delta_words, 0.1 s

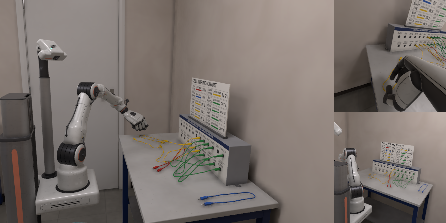R -188 522 1810, 17 91 38, 91 0 -41, 9, tips 25 45 154, 25 88 157, 9 62 105, -14 57 94, -31 55 84. Base. Camera 573, 1 20 98, 100 -4 0

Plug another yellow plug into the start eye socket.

R right 2 up 4 tipaway 0 open 1t500500500i500500500m500500500r500500500l500500500
